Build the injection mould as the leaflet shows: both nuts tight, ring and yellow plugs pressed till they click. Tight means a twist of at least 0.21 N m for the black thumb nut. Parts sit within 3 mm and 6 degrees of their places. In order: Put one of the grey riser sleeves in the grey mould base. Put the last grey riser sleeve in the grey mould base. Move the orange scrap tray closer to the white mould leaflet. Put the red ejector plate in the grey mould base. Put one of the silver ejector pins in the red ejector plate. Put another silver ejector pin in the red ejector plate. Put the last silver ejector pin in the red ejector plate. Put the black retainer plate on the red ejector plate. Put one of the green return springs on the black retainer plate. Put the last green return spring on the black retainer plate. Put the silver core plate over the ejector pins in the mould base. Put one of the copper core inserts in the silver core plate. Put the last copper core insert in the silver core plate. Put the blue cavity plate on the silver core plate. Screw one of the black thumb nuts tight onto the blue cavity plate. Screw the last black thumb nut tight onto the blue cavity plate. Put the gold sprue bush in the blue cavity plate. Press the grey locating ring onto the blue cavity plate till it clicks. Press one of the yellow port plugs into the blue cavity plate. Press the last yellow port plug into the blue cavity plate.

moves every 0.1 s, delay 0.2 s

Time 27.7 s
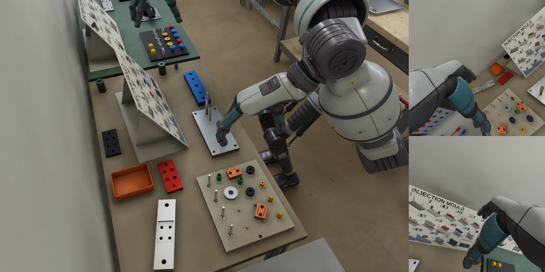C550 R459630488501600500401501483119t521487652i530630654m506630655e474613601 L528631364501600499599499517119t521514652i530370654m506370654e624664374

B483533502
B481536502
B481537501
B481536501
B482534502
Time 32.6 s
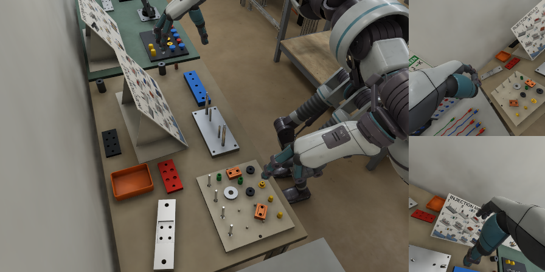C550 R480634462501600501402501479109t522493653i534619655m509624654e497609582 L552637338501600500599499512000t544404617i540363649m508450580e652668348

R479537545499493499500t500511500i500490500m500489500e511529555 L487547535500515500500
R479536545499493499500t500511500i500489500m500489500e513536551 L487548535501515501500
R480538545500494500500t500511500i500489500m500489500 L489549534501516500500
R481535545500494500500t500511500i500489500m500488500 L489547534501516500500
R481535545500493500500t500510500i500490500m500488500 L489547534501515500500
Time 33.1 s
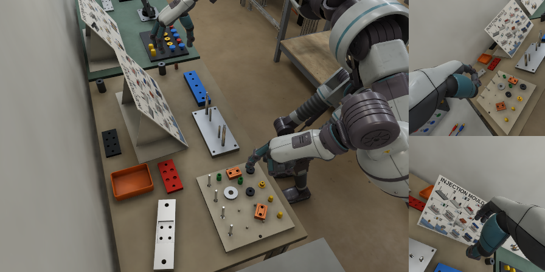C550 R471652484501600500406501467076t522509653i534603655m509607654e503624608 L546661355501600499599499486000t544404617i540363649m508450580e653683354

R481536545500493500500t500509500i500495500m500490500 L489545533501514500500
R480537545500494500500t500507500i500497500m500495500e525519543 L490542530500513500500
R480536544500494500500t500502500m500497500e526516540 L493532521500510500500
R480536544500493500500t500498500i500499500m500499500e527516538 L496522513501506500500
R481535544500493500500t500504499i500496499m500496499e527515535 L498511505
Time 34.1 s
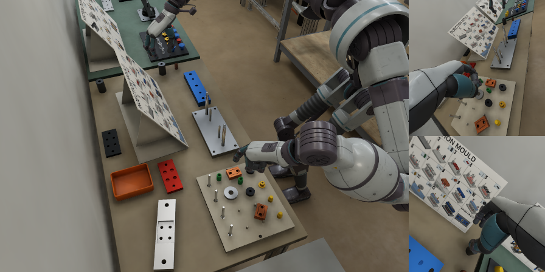C550 R451688528501600500416501446046t522525653i534590655m509591654e527642645 L540687373501600500591499458000t544404617i540363649m508450580e655694361

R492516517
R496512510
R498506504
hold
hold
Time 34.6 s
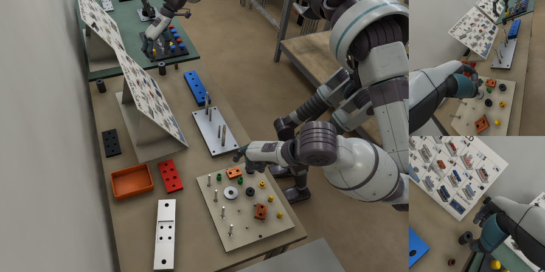C550 R447697538501600500418501442047t521524653i534591655m509591654e531644649 L540687373501600500591499459000t544404617i540363649m508450580e655694361

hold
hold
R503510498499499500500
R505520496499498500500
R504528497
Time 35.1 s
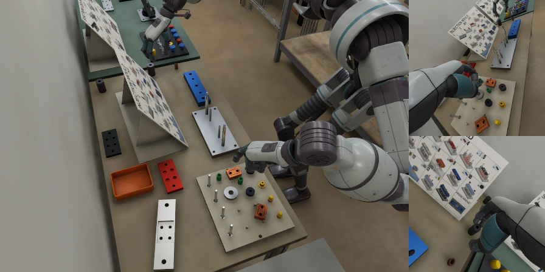C550 R447697538501600500418501443047t521524653i534591655m509591654e531645649 L540687373501600500591499459000t544404617i540363649m508450580e655694361

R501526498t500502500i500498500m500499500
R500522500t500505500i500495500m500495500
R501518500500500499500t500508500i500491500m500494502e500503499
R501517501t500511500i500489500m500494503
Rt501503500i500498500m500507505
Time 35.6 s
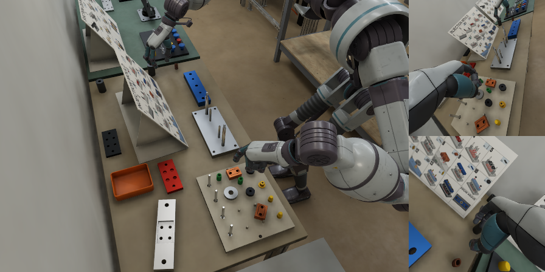C550 R448706537499600499419499441038t521527653i534588655m509582650e532648649 L540687373501600500591499459000t544404617i540363649m508450580e655694361

Rt502514497i499493498m500503503
Rt503526492i498487496m500498502
Rt503534488i498482495m500494500
Rm500494500
Rt501510496m500497501
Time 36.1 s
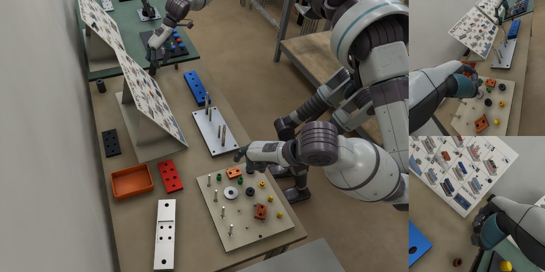C550 R448707536498600499419498441002t523550649i532573652m508571649e532648649 L540687373501600500591499459000t544404617i540363649m508450580e655694361

Rt498479507i501509503m501514507
Rm501517508
R500507501m502520509
R499503500m502522510
R499499500m502522510
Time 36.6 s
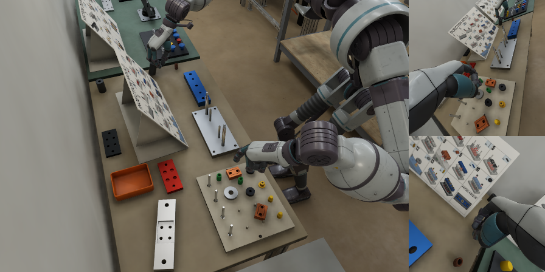C550 R448708537499600499419499441011t522541652i533578654m508568648e532648649 L540687373501600500591499459000t544404617i540363649m508450580e655694361

R499497500m502520508
R498491500t500497500i500503500m500510502
R496478500500501499500t500494500i500506500m500507499
R489476500500504500500t500490500i500509500m499503497
R478483501500507500500t500489500i500510500m499501497
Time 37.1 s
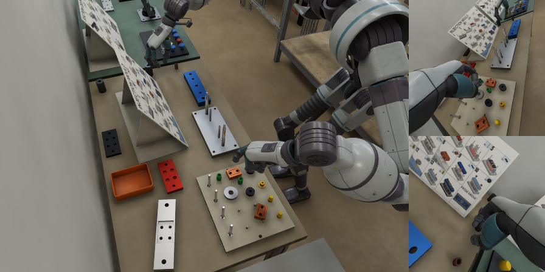C550 R447704537501600500419500441030t521536653i533580655m510592658e531647649 L540687373501600500591499459000t544404617i540363649m508450580e655694361

R470493501500509500500m499498497e487496488
R471498501500509500500m500497498
R479499501500506500500
Rm500499500
R498499501500501501500
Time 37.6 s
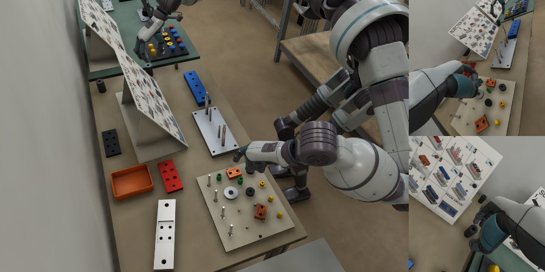C550 R436699537501600499412501452047t521525653i533591655m509592654e526645644 L540687373501600500591499459000t544404617i540363649m508450580e655694361

hold
hold
hold
hold
hold
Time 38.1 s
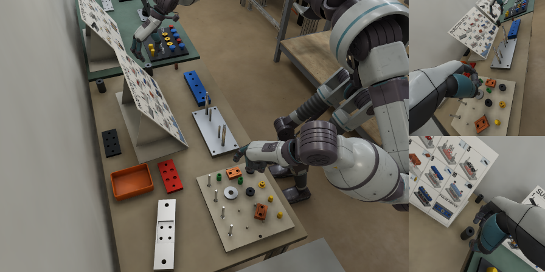C550 R435698537501600499412500453047t521524653i533591655m509592654e525645644 L540687373501600500591499459000t544404617i540363649m508450580e655694361

R497508495
R494517490
R494526490
R496527495t500501500i500498500m500499500
R499522500t500505500i500495500m500495500
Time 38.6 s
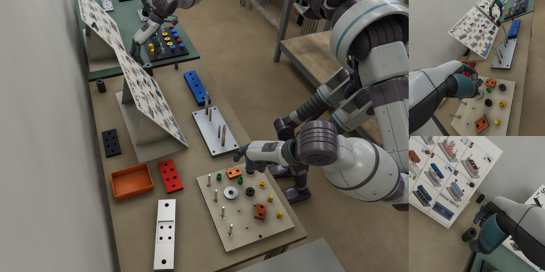C550 R433704534501600499412500453047t521524653i533591655m509592654e524648641 L540687373501600500591499459000t544404617i540363649m508450580e655694361

R501514500500500500500t500508500i500492500m500492500
R501506500t500511500i500490500m500489500
Rt500502500i500498500m500499500
Rt501513497i499493498m500494498
Rt500498500i500499500m500498500
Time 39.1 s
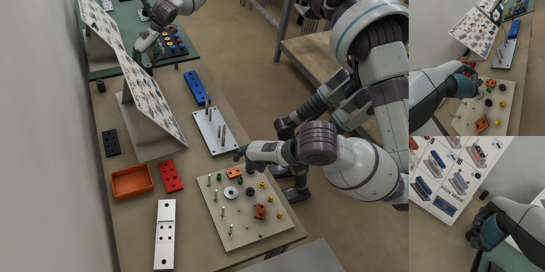C550 R433710534501600499412501453028t521533653i534582655m509582654e524651640 L540687373501600500591499459000t544404617i540363649m508450580e655694361

Rt500504499i500497499m500497499
R500500500t502516496i499491498m499493498
Rt503529491i498486496m499488495
Rt502522494i499489497m499491497
Rt502522494i499487497m500491497
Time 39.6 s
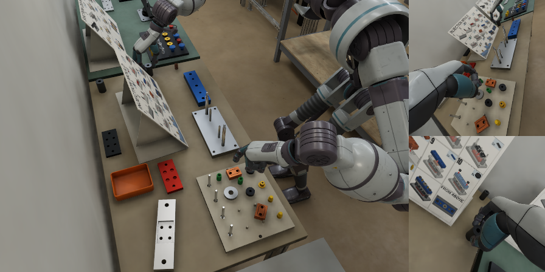C550 R433710534501600499412501453023t522536652i533581654m508580653e524651640 L540687373501600500591499459000t544404617i540363649m508450580e655694361

Rt502521494
Rt502520494i498488497
Rt501518494i498490497m500492497
Rt501516495i498491497m500493497
Rt501514496i498492498m500494498
hold
Rt501513496i498493498
R500499500t501513497m500495498
R500493500
R500486500e499491501
R500480500t501515496i498492498m500494498
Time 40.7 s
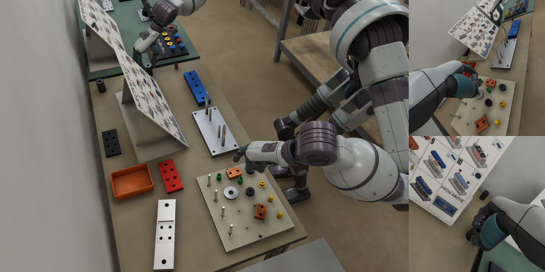C550 R433710534501600499412501453023t522536653i534580654m508580654e524651640 L540687373501600500591499459000t544404617i540363649m508450580e655694361

R500480500t501517495i498491497m500493497
R501487500t501518494i498490497m500492497
R500493500t502519494i498489497
hold
hold
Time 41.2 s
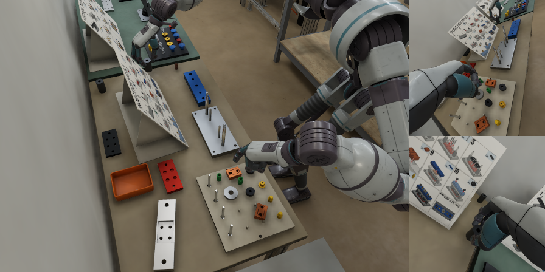C550 R433703534501600499412501453023t522537652i534580654m508580654e523647641 L540687373501600500591499459000t544404617i540363649m508450580e655694361

R506490494500499500500
R514481486500497500500
R524476474500495500500
R533479466500493500500e494493494 L501500500
R538482461500492500500e492493492
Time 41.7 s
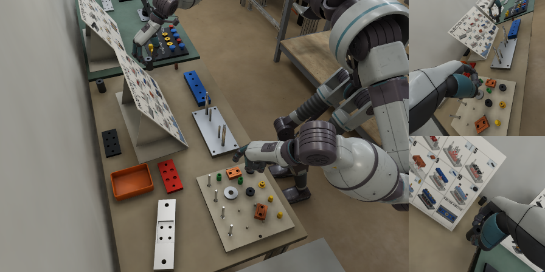C550 R438698529501600499413500450023t522537652i534580655m508580654e523646640 L540687373501600500591499459000t544404617i540363649m508450580e655694361

R538482460500492500500e491493491
R538483460500491499500t501518495e489496487
R538482460499491499500e488496485
R539483461499491499500e488497484
R539483461500492499500e486495482
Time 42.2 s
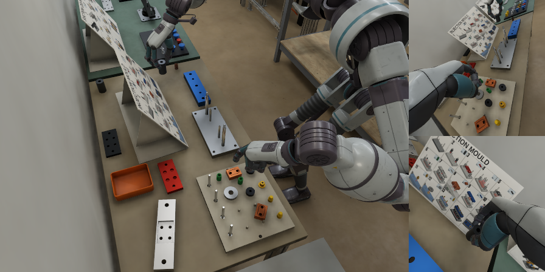C550 R457689510501600499422500438023t522537652i534580654m508580654e518643634 L540687373501600500591499459000t544404617i540363649m508450580e655694361

R538482460500492500500e485494479
R538483460500491500500e484494477
R538482460499491500500t501517495i498490497e484494475
R539483461499491499500e484494473
R539483460499492499500e483493469
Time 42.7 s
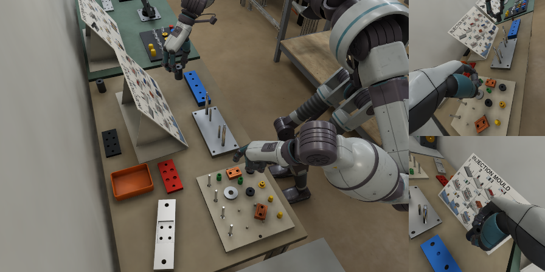C550 R476681490501600499432500427023t522537652i534580654m508580654e510641624 L540687373501600500591499459000t544404617i540363649m508450580e655694361

R538483461500492500500e483492468
R536485463500492500500e484493468
R532486467500493500500e486493469
R527491473500494499500e489496474
R522495478499495499500e492498479
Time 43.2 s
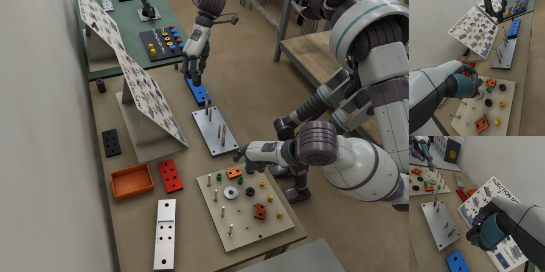C550 R495673472501600499442500418023t522537652i534580654m508580654e503637608 L540687373501600500591499459000t544404617i540363649m508450580e655694361

R514502485e496501487
R508506492499498500500
R503504497
R501502500
hold
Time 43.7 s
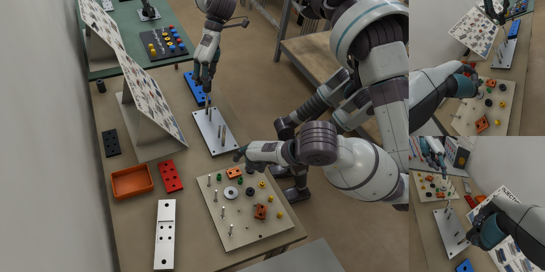C550 R502674465502600498447499415023t522537652i534580654m508580654e500638602 L540687373501600500591499459000t544404617i540363649m508450580e655694361

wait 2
R500504499
R500509498
R500514498
R500516499
R500524500
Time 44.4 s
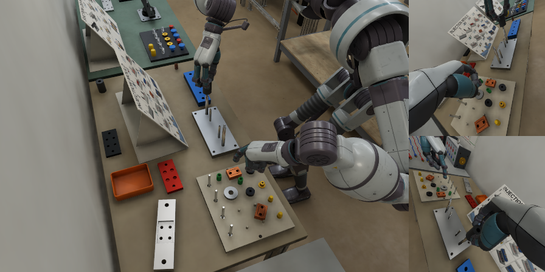C550 R502677464502600498447499415023t522537652i534580654m508580654e500640601 L540687373501600500591499459000t544404617i540363649m508450580e655694361

R500530500
R500535500e503518502
R500536500t500517495i498489497m501493498e503517502
R500535500
R500534500
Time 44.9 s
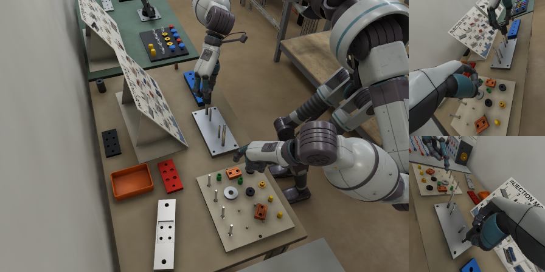C550 R501691464502600498447499415023t522537652i534580654m508580654e502648602 L540687373501600500591499459000t544404617i540363649m508450580e655694361

R500525501
R500517500t500516496i498490497
R500507500t500515496
Rm500494498
Rt501515496i498491497
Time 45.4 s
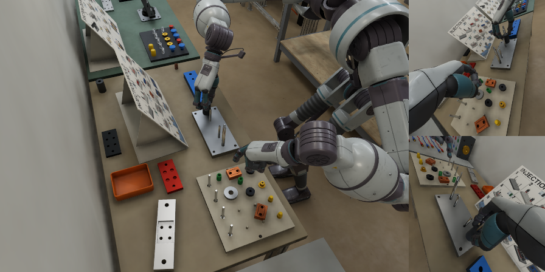C550 R501704464502600498447499415023t521536653i534580655m509580654e503656603 L540687373501600500591499459000t544404617i540363649m508450580e655694361

Rt501514496
hold
R500500500t500507498i499496499m500497499
Rt499500500i500500501m500499500
R500501500t500499500i500501500m500501500
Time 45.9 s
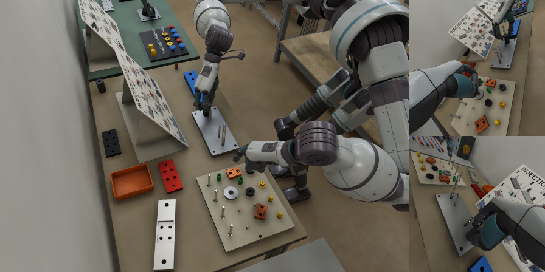C550 R502705464502600498447499415024t521536653i534580654m509580654e503656603 L540687373501600500591499459000t544404617i540363649m508450580e655694361

hold
Rt500500499i500501500m500501500
Rt500499500i500501500m500502500
Rt500496500i500505500m500506500
Rt501492501i500507500m500509500
Rt501494501i500506500m500506500
Rt501496500
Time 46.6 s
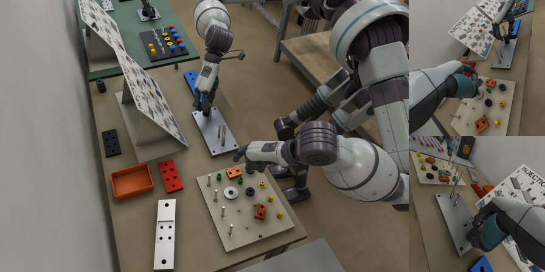C550 R501705464502600498447499415032t520532653i534584655m509585654e503656603 L540687373501600500591499459000t544404617i540363649m508450580e655694361

R500498500
R498489502
R493478506501501500500e498483504
R477474514501503500500e500479512
R462476521500504500500e504480519
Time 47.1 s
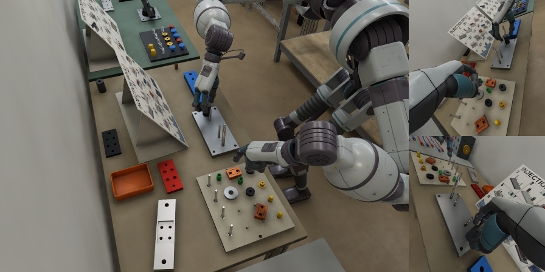C550 R501702465502600498447499415042t521527653i534589655m509589654e503654603 L540687373501600500591499459000t544404617i540363649m508450580e655694361

R453477523500506499500
R450472520500506500500
R451470516501507500500
R452468515501507500500e499480504
R453467515501506500500e499479503
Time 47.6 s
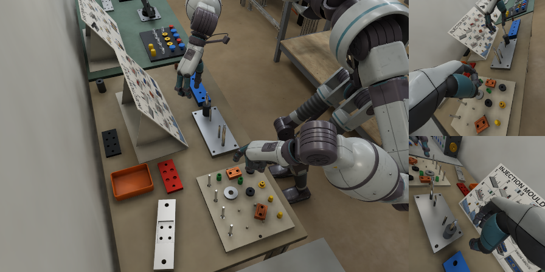C550 R481689474502600498440500420042t521527653i534589655m509589654e504645611 L540687373501600500591499459000t544404617i540363649m508450580e655694361

R454465516500505501500e499480502
R456464517500505501500e499481501
R457464518500505500500e499482500
R457462518501505500500e499481499
R458462518501505500500e498481496
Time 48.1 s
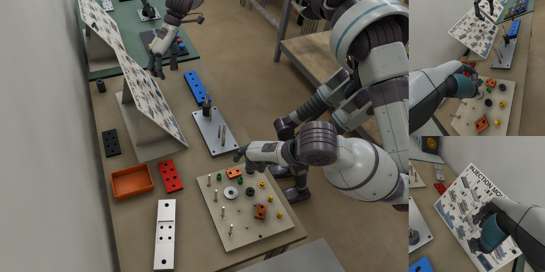C550 R458672482502600499432501427042t521527653i534589655m509589654e504635611 L540687373501600500591499459000t544404617i540363649m508450580e655694361

R458463518501504501500e498482495
R457465519500504501500e498483495
R454470521
R451476522
R448484522501500501500
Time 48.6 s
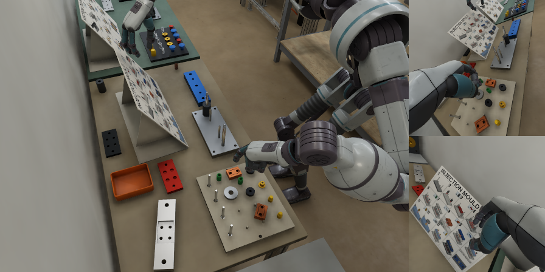C550 R436654491502600499427501432042t521527653i534589655m509589654e503626609 L540687373501600500591499459000t544404617i540363649m508450580e655694361

R446494521501499501500
R445505520501497501500e494499482
R446513519500496501500
R449522518500495501500
R452530515500494501500
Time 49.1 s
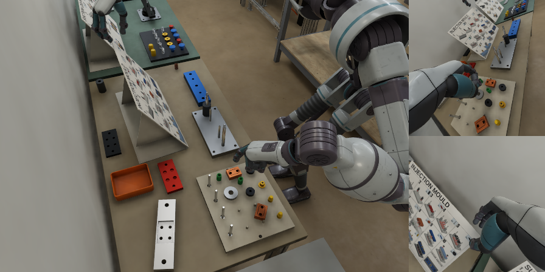C550 R410650501502600500429502430042t521527653i534589655m509589654e500625600 L540687373501600500591499459000t544404617i540363649m508450580e655694361

R457540511501493501500
R464547507501493501500
R472554503500493501500e495519474
R479556500500493501500
R485555498501493501500
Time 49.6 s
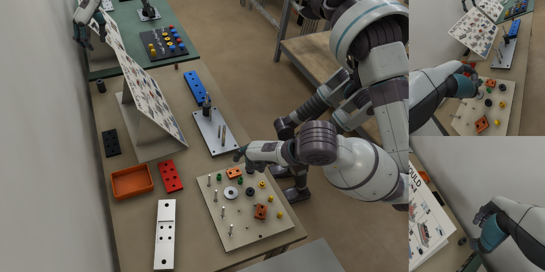C550 R388667507503600500437502422042t521527653i534589655m509589654e496633584 L540687373501600500591499459000t544404617i540363649m508450580e655694361

R490551496501494501500
R493544495500496501500
R496535495500497501500
R498525497500498501500
R499516498501498501500
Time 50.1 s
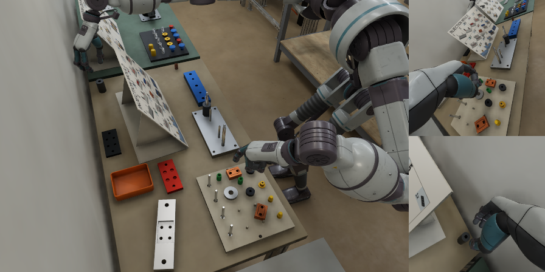C550 R382692506502600500445501416042t521527653i534589655m509589654e495643573 L540687373501600500591499459000t544404617i540363649m508450580e655694361

R499508500
hold
R500500500
hold
hold
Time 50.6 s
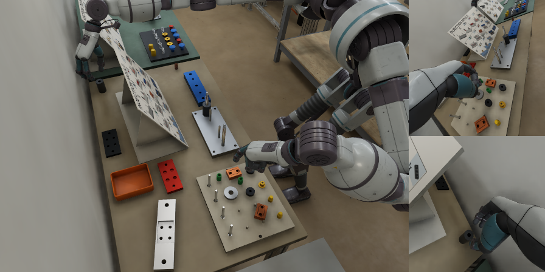C550 R382698505501600501447501415042t521527653i534589655m509589654e495645572 L540687373501600500591499459000t544404617i540363649m508450580e655694361

hold
R503509499499501500500
R506519498
R505528499499501500500
R502527500t500502500i500497500m500498500e503511504
R500521500t500505500i500494500m500495500
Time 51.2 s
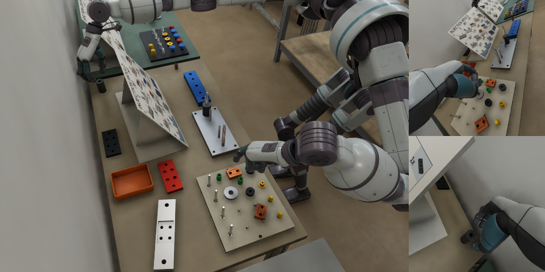C550 R383703505501600500446501416042t521527653i534589655m509589654e496649574 L540687373501600500591499459000t544404617i540363649m508450580e655694361

R501513500t500509500i500494500m500492500
R501506499t500504500i500494500m500495500
Rt500503500i500495500m500495500
Ri500498499m500499499
Rt501513497i499494498m500494498
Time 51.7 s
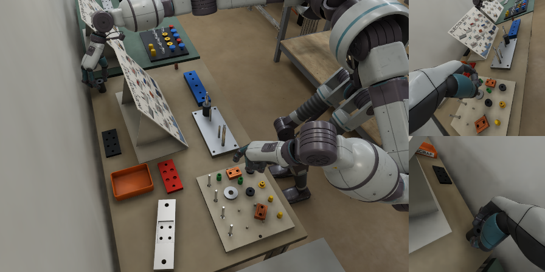C550 R384710505501600500446500416029t522533653i534582655m509582654e496652574 L540687373501600500591499459000t544404617i540363649m508450580e655694361

Rt502526492i498488496m499489495
Rt503533488i498485495m499485494
R500500500i498485495
Rt503531489i498484495m499484494
Rt503529490
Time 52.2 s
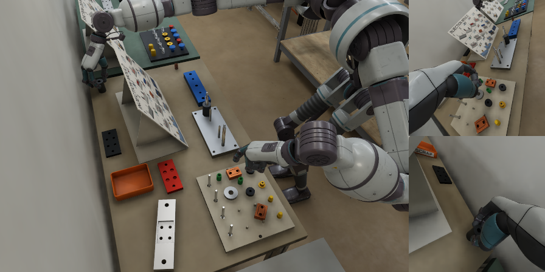C550 R384710505501600500446500416023t522537652i534579654m509581654e496652574 L540687373501600500591499459000t544404617i540363649m508450580e655694361

R500496500t503528491i498485496m500485495
R500489500t503526491i498487496m500487495
R500482500t503523493i498489497m500488496
R500478500t502519494i498491497m499490496
R501482500t502516496i498492498m500491497
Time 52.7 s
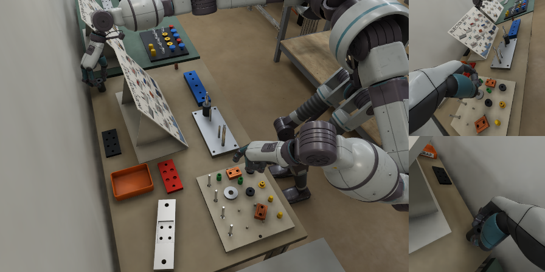C550 R383707505501600500446500416023t521536652i534578654m509581654e496650575 L540687373501600500591499459000t544404617i540363649m508450580e655694361

Rt502514497i499493498m500492497
R500497500t502513497i499494498
Rm499493497
Rt501513496
Rt501512497
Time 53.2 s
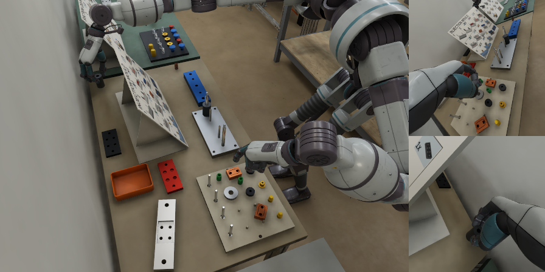C550 R383703505501600500446500416024t522535653i534579654m509581654e496649575 L540687373501600500591499459000t544404617i540363649m508450580e655694361

Rt501514496
Rt502517495i499492498m500491497
R500498499t502519495
Rt502520494i499490497m500489496
hold
Rt502519495
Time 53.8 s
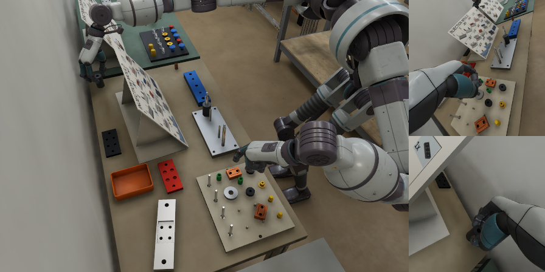C550 R383703505501600500446500416024t522536653i534579654m509581654e496648575 L540687373501600500591499459000t544404617i540363649m508450580e655694361

hold
R501496500t501517496i498492498m499490497
R500484499500499500500
R499469498500498500500
R499452495500497500500t501515496i499493498m500492497
